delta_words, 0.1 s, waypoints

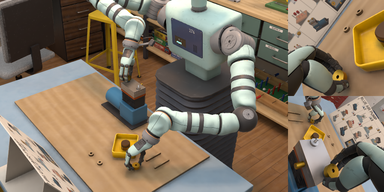R -61 766 1287, 0 100 1, -41 1 -91, 26, tips 13 20 104, 18 59 105, 3 57 104. L -25 942 968, -1 100 0, 88 1 47, 20, tips 14 -22 104, 18 -54 105, 4 -56 105. Base. Camera 1767, 0 55 83, 100 -1 0

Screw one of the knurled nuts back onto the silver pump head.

R left 2 away 2 ccw 28 tipright 1 open 7t500495500i500504500m500505500 L right 0 close 15t500485496i499508498m501507497 B500501500
